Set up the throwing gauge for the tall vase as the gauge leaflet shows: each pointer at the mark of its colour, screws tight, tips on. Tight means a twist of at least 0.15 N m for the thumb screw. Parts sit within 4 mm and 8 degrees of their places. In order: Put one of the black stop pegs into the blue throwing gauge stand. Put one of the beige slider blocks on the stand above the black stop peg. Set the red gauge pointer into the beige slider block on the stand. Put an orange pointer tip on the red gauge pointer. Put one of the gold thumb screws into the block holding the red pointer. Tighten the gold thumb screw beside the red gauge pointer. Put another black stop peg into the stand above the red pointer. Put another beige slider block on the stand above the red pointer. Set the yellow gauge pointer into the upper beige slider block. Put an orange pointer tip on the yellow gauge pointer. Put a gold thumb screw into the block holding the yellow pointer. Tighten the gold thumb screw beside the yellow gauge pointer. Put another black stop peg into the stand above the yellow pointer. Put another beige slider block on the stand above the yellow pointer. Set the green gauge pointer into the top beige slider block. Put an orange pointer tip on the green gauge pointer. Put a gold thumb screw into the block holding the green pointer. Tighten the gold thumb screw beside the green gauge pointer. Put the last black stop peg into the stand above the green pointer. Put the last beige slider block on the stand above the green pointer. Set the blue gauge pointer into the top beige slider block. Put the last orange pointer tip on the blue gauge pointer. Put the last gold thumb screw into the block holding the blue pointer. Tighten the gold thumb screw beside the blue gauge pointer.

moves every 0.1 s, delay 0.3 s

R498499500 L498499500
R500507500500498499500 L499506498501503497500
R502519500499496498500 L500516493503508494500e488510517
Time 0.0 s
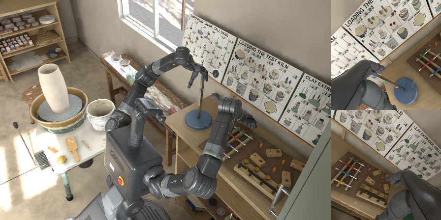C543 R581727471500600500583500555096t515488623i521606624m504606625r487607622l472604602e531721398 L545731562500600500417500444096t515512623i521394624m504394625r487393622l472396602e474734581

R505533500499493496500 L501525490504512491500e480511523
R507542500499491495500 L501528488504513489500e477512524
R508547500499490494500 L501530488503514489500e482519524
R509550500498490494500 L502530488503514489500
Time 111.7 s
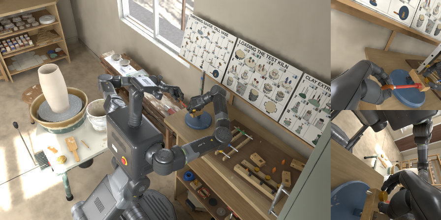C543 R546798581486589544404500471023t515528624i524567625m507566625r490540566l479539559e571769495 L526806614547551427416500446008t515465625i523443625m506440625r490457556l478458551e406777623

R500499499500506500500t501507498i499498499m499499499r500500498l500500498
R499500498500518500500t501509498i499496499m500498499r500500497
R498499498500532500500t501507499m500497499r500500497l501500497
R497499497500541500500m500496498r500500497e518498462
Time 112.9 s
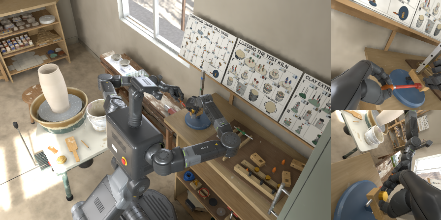C543 R546798581530589534424500565019t515531624i524565625m507564625r490540559l479540554e578761478 L526805614547551427416500446008t515465625i523443625m506440625r490457556l478458551e406776623

R499498502500543500500l500501499
R500498502501536500500
R500498501501523499500r499501499
Rt500504499i500498499m500498499r500501500
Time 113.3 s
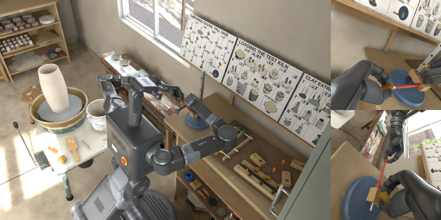C543 R546799581543589512472501596019t515531624i524565625m507564625r490541557l478541552e575756484 L526805614547551427416500446008t515465625i523443625m506440625r490457556l478458551e406776623

R501499498500499500500t500501500i500501500m500500499r500499500
R501500497500485500500t500499500m500501500r500499500
R500500496500467500500t500499500i500502500m500502500
R501499495500456500500t500498500i500502500m500503500e515506466
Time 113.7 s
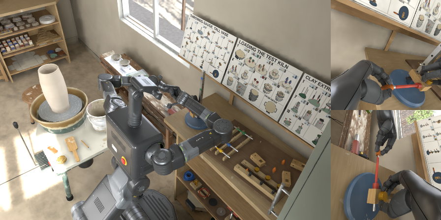C543 R546798581546589500500500600019t515530624i524565625m507564625r490542556l478542551e571754493 L526805614547551427416500446008t515465625i523443625m506440625r490457556l478458551e406776623

R501498495500456500500e512501469
R501498496501459501500i500501500
R501499497501461501500
R502499498501462501500t500499500r500500501l500499501
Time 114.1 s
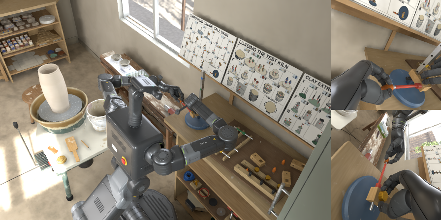C543 R546799581543589517462501593024t515528624i524568625m507566624r490541556l478542551e575756483 L526805614547551427416500446008t515465625i523443625m506440625r490457556l478458551e406776623

R503498499500460501500t500498500m500501500r500498503e498538510
R503499498500456500500m500501500r500499505l501498505
R503500498500451500500m500501501l501499505
R503498499500448500500r500500503
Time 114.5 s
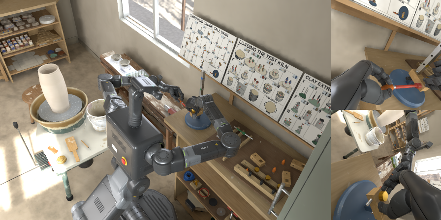C543 R546798581525589539415501553026t515527624i524568625m507567624r490541557l478541552e578761478 L526805614547551427416500446008t515465625i523443625m506440625r490457556l478458551e406776623

R502499499500453500500t500503501i500498501m500498501r500501505l500499504e479495544
R500498499500469500500t500504500i500497500m500495500l500499503
R500498499500485500500t500505500i500496500m500495500
Rt500505500i500495500m500494500r500500501
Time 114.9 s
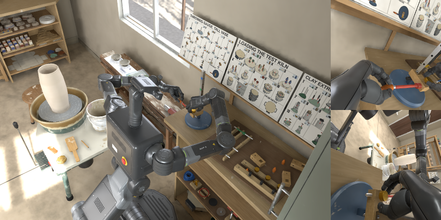C543 R547799581499589546400500496028t515526624i524569625m507569625r490540562l479540556e574772489 L526805614547551427416500446008t515465625i523443625m506440625r490457556l478458551e406776623

Rt500499500m500499500
R500499498499503499500t500503499i500499500m499498499
R500500498499510499500t501508498i499498499m499496498r500500498l501501498
R499500498500524500500t501512496i499496498m500494497r500500497 L500499499
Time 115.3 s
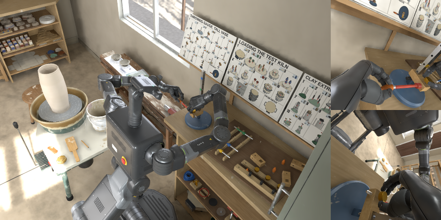C543 R546798581485589544406500467020t515529625i524565626m507564626r490540566l478539559e569770497 L526805614547551427416500446008t515465625i523443625m506440625r490457556l478458551e406776623

R498499498501536500500t501511497r500500497l501500497e518502465
R497499498501542500500i499494498m500493498r500500497l500500497
R497498499500543500500r500500497
R497498499501543500500i499494499r500500497l500500498
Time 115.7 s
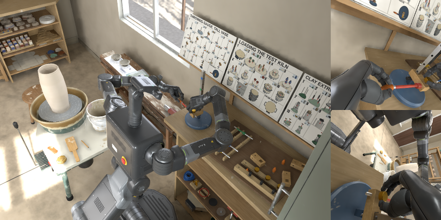C543 R546799581492589544402500482019t515531624i524565625m506564625r490540564l479540558e572771493 L526806614547551427416500446008t515465625i523443625m506440625r490457556l478458551e406776623

R497499500501543500500r500500497l501501498e506475482
R497499500501541501500
R498499500501540500500r500501497l500501498e498486504
R498499501501540500500
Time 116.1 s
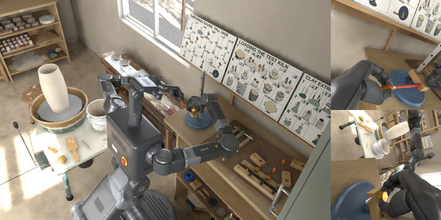C543 R546798581519589541409501541018t515531624i524565625m506563625r490540561l479539555e577767480 L526805614547551427416500446008t515465625i523443625m506440625r490457556l478458551e406776623

R499499502501542500500
R499499502500543500500t501511497m500495498r499501499l500501499
R499498502500541500500
R500498501501529500500
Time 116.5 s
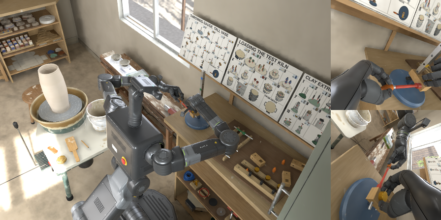C543 R546799581540589522452500588018t515531624i524565625m506563625r491541557l479541552e577760480 L526806614547551427416500446008t515465625i523443625m506440625r490457556l478458551e406776623

R500499500501516499500r500501499
hold
hold
hold
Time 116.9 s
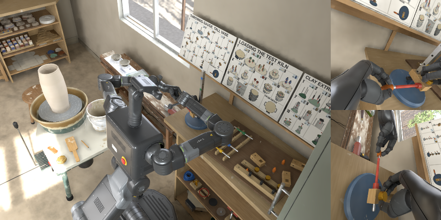C543 R546798581545589502496500600018t515530624i524564625m507563625r490542557l478542551e572757492 L526806614547551427416500446008t515465625i523443625m506440625r490457556l478458551e406776623

hold
hold
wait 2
R501499498500497500500t500505499i500498499m500498499
R501499498500492500500t500499500i500501500m500501500
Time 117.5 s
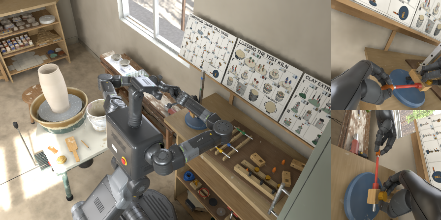C543 R546798581546589500501500600018t515530624i524564625m507563625r490542556l478542551e571756493 L526806614547551427416500446008t515465625i523443625m506440625r490457556l478458551e406776623

R501499497500476500500
R501500495500460500500t500499500i500502500m500502500
R501500494500455500500t500498500i500502500m500502500e514508467
R501499495500458501500t500497500i500503500m500504500e509504475
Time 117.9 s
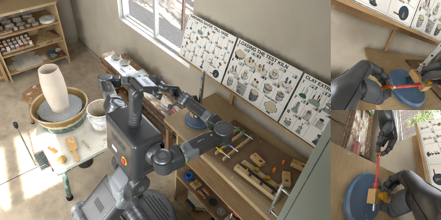C543 R546798581546589503493500600021t516529624i524565625m507564625r490542556l478542551e572757492 L526806614547551427416500446008t515465625i523443625m506440625r490457556l478458551e406776623

R501498497500459501500e506508484
R501498498501460501500i500502500
R502499498501460501500i499500500m500502500r500499502l500499501e500517502
R503499498500458500500i500499500m500501500r500497503l500498504
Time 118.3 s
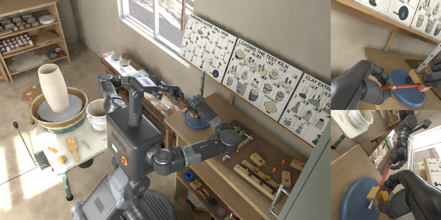C543 R546799581536589527438501578027t516527624i524569625m507567625r490542556l478542551e577759480 L526805614547551427416500446008t515465625i523443625m506440625r490457556l478458551e406776623

R503498498500455500500t499499500r500499506l500499503
R502499498500452500500r500499504l501499505
R503499499500451500500t499500500m500499500r500500506e481504543
R502499500500460500500t500505500i500495500m500495500l501499504
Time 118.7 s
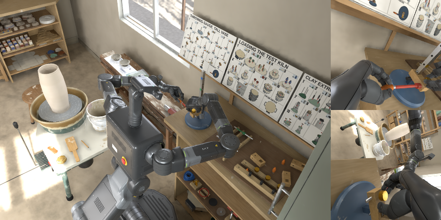C543 R546799581515589543405501531028t516526624i524569625m507569625r490540559l478540554e577766480 L526805614547551427416500446008t515465625i523443625m506440625r490457556l478458551e406776623

R500499499500476500500m500495500r500500503
R500499498500489500500t500505500i500495500m500494500
Rt500501500i499500500m500494500
R500499499500501499500t500502499i499498499m500498499
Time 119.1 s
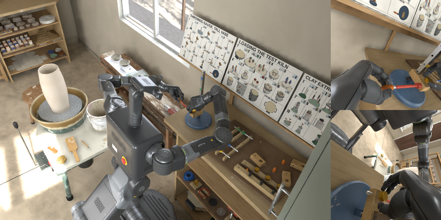C543 R546799581487589544404500472024t515528624i524566626m507566626r490540565l479539559e571769494 L526806614547551427416500446008t515465625i523443625m506440625r490457556l478458551e406776623

R500499499500505499500t501507498i499496499m499497498r500501498l500500499
R500499499500516499500t501508498r500500497l500500497
R498499498500530500500i500496499r500500497e516501471
R498499498500539500500t501507498i500495498m500495498r500500497l501501497
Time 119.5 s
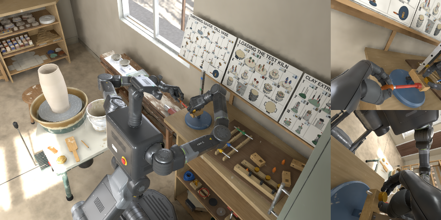C543 R546799581485589543405500468020t515529624i523565625m507564626r490540566l479539559e569769497 L526805614547551427416500446008t515465625i523443625m506440625r490457556l478458551e406776623

R497499498500543500500t501508498i499494498r500500497
R497499499501543500500t501509498m500494498r500500497l501501498e511485470
R497499499501542501500i499493499r500500497l500500498
R498498500501540501500l500500498
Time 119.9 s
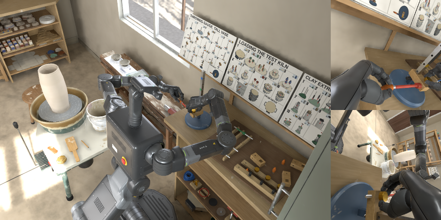C543 R546799581505589545400501510019t515531624i524565625m506564625r490540562l479540556e575769487 L526805614547551427416500446008t515465625i523443625m506440625r490457556l478458551e406776623

R498499500501538500500r500501497l500500498
R498499500501538500500t501510497l500501498e497485506
R498499501501540500500
R499499502501542500500
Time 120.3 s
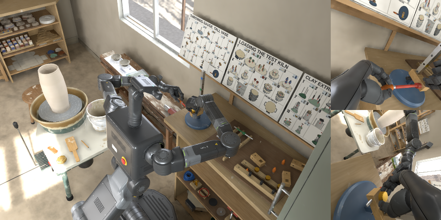C543 R546799581526589536418501557018t515531624i524564625m506563625r490540559l479540553e578761478 L526805614547551427416500446008t515465625i523443625m506440625r490457556l478458551e406776623

R499499502501543499500m500495498r499501499l500501499
R500499502501539499500
R500499501501527500500
R501499499500513500500t500507498i499496499m500497499r500501500
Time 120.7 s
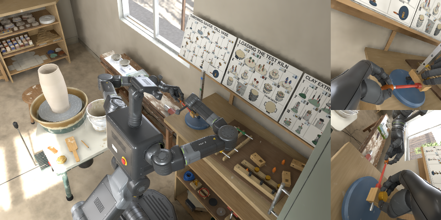C543 R546799581542589517461500592018t515530624i524564626m506563625r490541557l479541551e575755483 L526806614547551427416500446008t515465625i523443625m506440625r490457556l478458551e406776623

R501499498500501500500t500502500i500499500m500499500r501500500
R500499497500490500500t500499500i500501500m500501500
R500500496499472500500t500499500i500502500m500502500r500499500
R501500495499458500500t500499500i500502500m500502500
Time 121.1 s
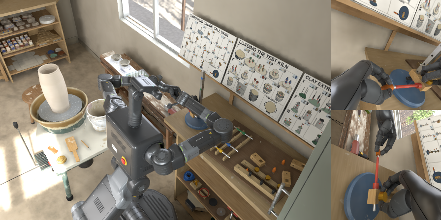C543 R546798581545589500500499600019t515530624i524564625m506563625r490542556l478542551e571753492 L526806614547551427416500446008t515465625i523443625m506440625r490457556l478458551e406776623

R501499495500456500500t500498500i500502500m500503500e513504468
R501498496501459500500t500497500i500503500m500503500e509502475
R501498497501461501500e506511485
R501498498501462501500
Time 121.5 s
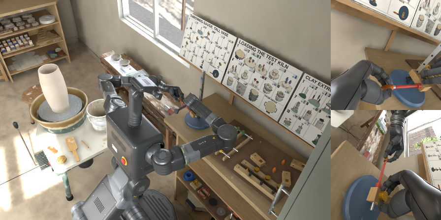C543 R546799581542589517460501592023t515528624i524567626m506565626r490541556l478542551e575756484 L526806614547551427416500446008t515465625i523443625m506440625r490457556l478458551e406776623

R502498498501461501500e501536504
R503499498500458501500i500499499
R503500498500454501500m500501500r500500502l500499501
R503498499501451500500r500499504l500498504
